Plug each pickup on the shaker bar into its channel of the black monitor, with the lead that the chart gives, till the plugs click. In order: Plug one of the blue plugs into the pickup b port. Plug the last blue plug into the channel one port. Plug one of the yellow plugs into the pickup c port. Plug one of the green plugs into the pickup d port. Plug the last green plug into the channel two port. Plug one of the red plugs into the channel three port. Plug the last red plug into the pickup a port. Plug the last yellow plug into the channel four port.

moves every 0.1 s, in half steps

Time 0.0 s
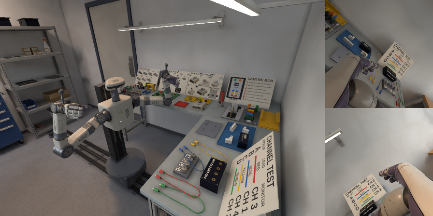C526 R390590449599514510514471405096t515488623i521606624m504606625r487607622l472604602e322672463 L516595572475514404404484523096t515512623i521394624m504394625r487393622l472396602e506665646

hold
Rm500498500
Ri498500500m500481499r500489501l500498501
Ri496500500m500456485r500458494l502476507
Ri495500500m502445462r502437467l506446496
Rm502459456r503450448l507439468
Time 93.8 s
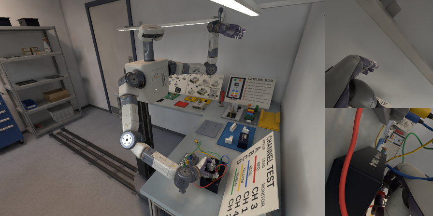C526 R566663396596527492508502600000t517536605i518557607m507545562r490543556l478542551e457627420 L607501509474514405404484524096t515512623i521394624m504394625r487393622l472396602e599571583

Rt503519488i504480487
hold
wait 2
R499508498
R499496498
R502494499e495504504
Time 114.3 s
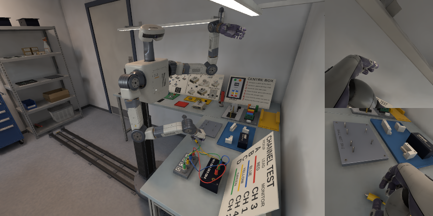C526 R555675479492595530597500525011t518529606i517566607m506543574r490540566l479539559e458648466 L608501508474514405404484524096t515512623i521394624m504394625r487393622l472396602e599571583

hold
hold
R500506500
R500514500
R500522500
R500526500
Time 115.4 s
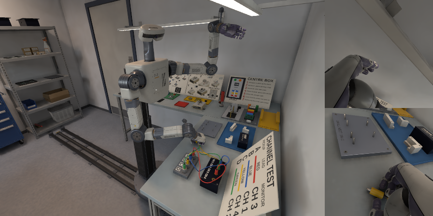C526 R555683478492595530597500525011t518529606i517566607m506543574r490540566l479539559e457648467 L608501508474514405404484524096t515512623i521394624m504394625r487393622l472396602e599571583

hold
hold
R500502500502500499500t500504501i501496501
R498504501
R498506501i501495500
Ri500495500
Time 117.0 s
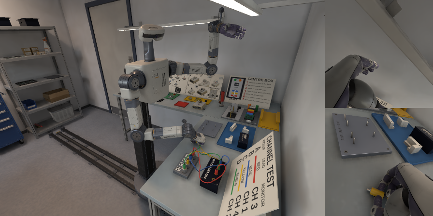C526 R555683478493595530597499525001t518534606i518557607m506544568r490540561l479540555e456648467 L608501508474514405404484524096t515512623i521394624m504394625r487393622l472396602e599571583

R499448496492492489500t501509496i502490495m500500497l500500498
R499424488486488481500t501506498i501494498m500500497r500501497l500500498
R499406476480482473500i501494497m500500497l500501498
R501400464474478465500i502493496m500501498r500501498
R502402452472474461500t501508496i502491495r500501499l500501499
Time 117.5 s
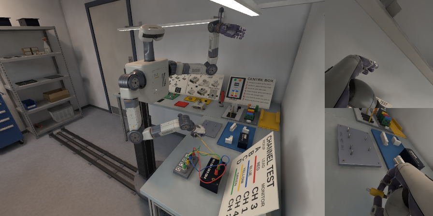C526 R556664474508598516592486538002t518534606i519557608m506544564r490541557l478541552e454647461 L608501509474514405404484524096t515512623i521394624m504394625r487393622l472396602e599571583

R500410443470474460500t501510495i502490494m500501499r500501499l500501499
R498426427470474460500t501511494i501489493r500501499
R499440411469474461500t502512494i502488493r500501499
R498456397471476464500t502514493i503487492r500501499
R498468390474476465500
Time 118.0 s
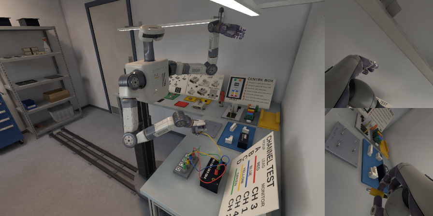C526 R556647454538592496573472562002t518534606i519557608m506545563r490542556l478542551e449642445 L608501508474514405404484524096t515512623i521394624m504394625r487393622l472396602e599571583

R498478382475478466500
R498484380475478466500
R497490381476480468500t501511495i502489494
R498496380476480468500t501507497i502492496
R499500381476480471500t500505497i501494497
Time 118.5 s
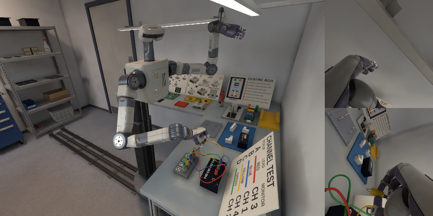C526 R556642425564576488552470580002t518534606i518557608m506545563r490543556l478542551e441635431 L608501508474514405404484524096t515512623i521394624m504394625r487393622l472396602e599571583

R499504381475480469500t501506497
R501510380473478467500
R503520383471476464500
R507534395469476461500
R510548413469476461500i501493496
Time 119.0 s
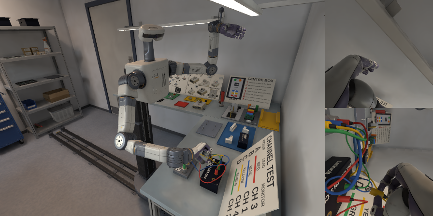C526 R557644398583555487530477592002t518534606i518558608m506545563r490543556l478542551e447631425 L608501508474514405404484524096t515512623i521394624m504394625r487393622l472396602e599571583

R512560439471476464500i501493497
R514564465475480469500t501507497i502492496
R513554483481486477500t501509496i502491495
R508534491487492485500t501507497i502492496
R504514495t501509496i501491495
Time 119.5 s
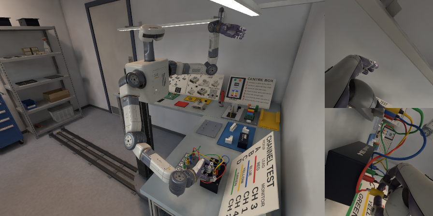C526 R560656387596527494509492599002t518534606i519557608m506545563r490543556l478542551e460629423 L608501508474514405404484524096t515512623i521394624m504394625r487393622l472396602e599571583

R502506499497498500500t500506498i500493497
R500502500
Rt501506497
hold
R498504501500500503500
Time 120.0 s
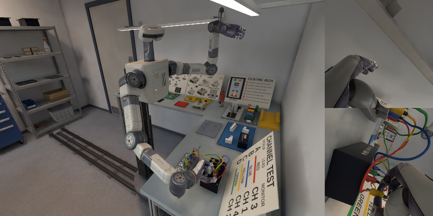C526 R560657387596527494508493599002t518534606i518557608m506545563r490543556l478542551e461629423 L608501508474514405404484524096t515512623i521394624m504394625r487393622l472396602e599571583

R498512504500500507500
R500514503502500509500
R502510493
R504504482
R507502475
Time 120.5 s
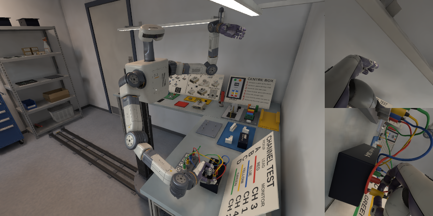C526 R560660386595531494508493599002t518534606i518557608m506545563r490543556l478542551e462628422 L608501508474514405404484524096t515512623i521394624m504394625r487393622l472396602e599571583

R506500478
R504498492
R499496508
R493494525
R492494526e477522519
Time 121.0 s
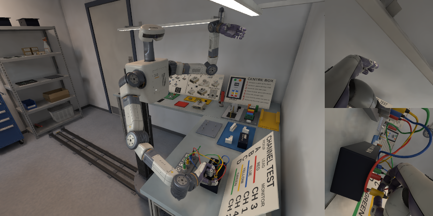C526 R561659385595531494508493599002t518534606i518557608m506545563r490543556l478542551e462627421 L608501508474514405404484524096t515512623i521394624m504394625r487393622l472396602e599571583

R495496516
hold
hold
hold
R502502499499500498500
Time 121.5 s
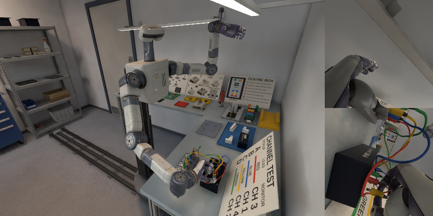C526 R560659387595531494508493599002t518534606i518557608m506545563r490543556l478542551e461629423 L608501508474514405404484524096t515512623i521394624m504394625r487393622l472396602e599571583

R502504499498500497500
R501506502
R501510502
R500512500
R500510500
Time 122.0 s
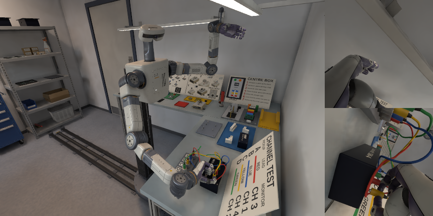C526 R561660387595530494508494599002t518534606i518557608m506545563r490543556l478542551e461629423 L608501508474514405404484524096t515512623i521394624m504394625r487393622l472396602e599571583

R500508500t501507497i502493496
Rt501508496i502491495
Rt502510495i502490494
Rt502511495i502489494
Rt502512494i502488493
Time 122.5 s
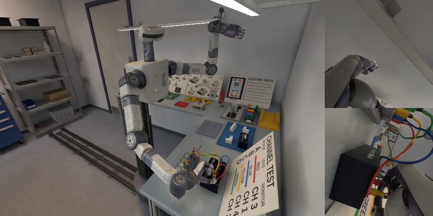C526 R561660387595530494508494599002t517534606i519557608m506545563r490543556l478542551e462629423 L608501509474514405404484524096t515512623i521394624m504394625r487393622l472396602e599571583

R500508500t503518490i503483488
R499516498t503519488i501481486
R499520496t504520488i502480486
R499524496
R500526497i504480487
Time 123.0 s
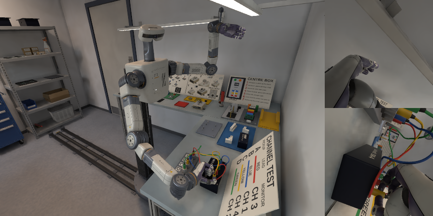C526 R561662387595529494508494599001t517535605i519557607m506545563r490543556l478542551e463629423 L607501509474514405404484524096t515512623i521394624m504394625r487393622l472396602e599571583

R499528498
R500526497
R500524497
R500524497
hold
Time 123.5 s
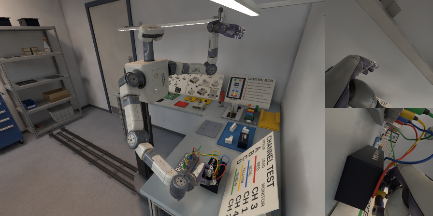C526 R561663387596529494508494599000t516536605i518557607m506545563r490543556l478542551e464628423 L607501509474514405404484524096t515512623i521394624m504394625r487393622l472396602e599571583

R500524497
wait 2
R502508499t504519489
R502494499
R502492499
hold
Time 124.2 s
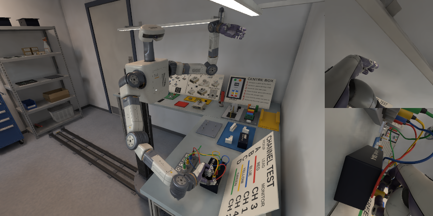C526 R561663387595531494508493599001t517535605i519557607m506545563r490543556l478542551e462629423 L608501508474514405404484524096t515512623i521394624m504394625r487393622l472396602e599571583

R502494499499500498500
hold
hold
R502498499t501511494i502489494
Rt499500500i500499500
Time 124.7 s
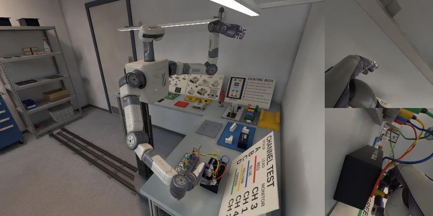C526 R561662387595530494508494599001t517535606i518557608m506545563r490543556l478542551e462629423 L608501508474514405404484524096t515512623i521394624m504394625r487393622l472396602e599571583

R499498498t500498500i500502500
R497498500t500496500i500504500
R497500500t500493500i499507499m500499503r500499502l500499501
R493502500t500493500i499507499m500499507r500498506l501497503
R484500502t500498500i499504500m500498507r500499505l500499504
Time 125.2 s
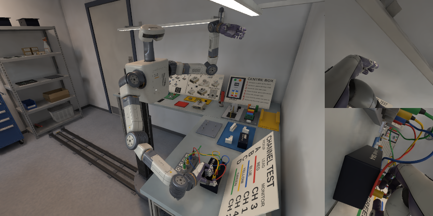C526 R560662387595530494508494599012t517528606i518565607m506544566r490541558l478541552e462629423 L608501508474514405404484524096t515512623i521394624m504394625r487393622l472396602e599571583

R472496503500500503500m500500506r500499503l500499503
R456486505502500509500m500500505r500500502l501499505
R444474509502500516500r500500502
R446464510502500526500r500500502l501500504
R453456514502500533500r500500502l500500502e444486484
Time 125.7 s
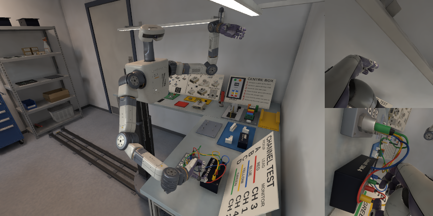C526 R548657389590542494510494599011t517528606i517566608m506543574r490541563l479539559e449630423 L608501508474514405404484524096t515512623i521394624m504394625r487393622l472396602e599571583

R463446517502498536500r500500502e456478478
R469438518502498536500r500500502
R473428520502500536500
R475424521503500535500m500500501
R477426519504500532500
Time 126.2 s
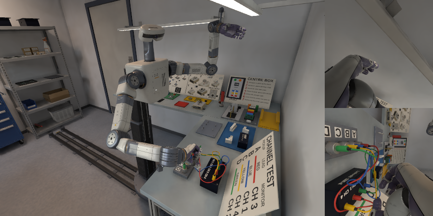C526 R541643393575566495511496599011t517529606i517566608m506543574r490541565l479539560e440622416 L608501508474514405404484524096t515512623i521394624m504394625r487393622l472396602e599571583

R482434516502500526500
R488454514501500519500
R493472508501500512500
R496486505502498506500
hold
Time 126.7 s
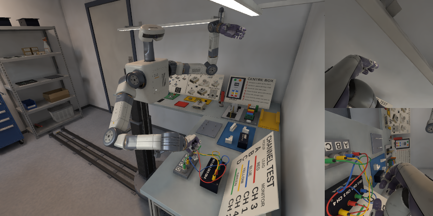C526 R538633396565576496512496599011t517529606i517566608m506543574r490541565l479539560e439616410 L608501508474514405404484524096t515512623i521394624m504394625r487393622l472396602e599571583

hold
hold
hold
hold
hold
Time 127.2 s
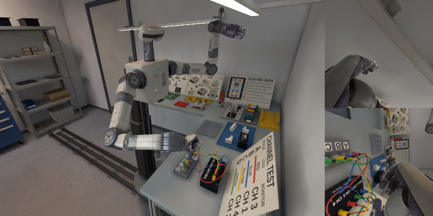C526 R538633397565576496511496599011t517529606i517566608m506543574r490541565l479539560e439616410 L608501508474514405404484524096t515512623i521394624m504394625r487393622l472396602e599571583

hold
hold
hold
hold
hold
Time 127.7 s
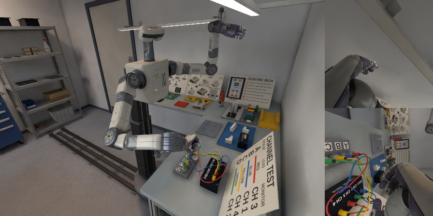C526 R538633397565576496511496599011t517529606i517566608m506543574r490541565l479539560e439616410 L608501508474514405404484524096t515512623i521394624m504394625r487393622l472396602e599571583

done
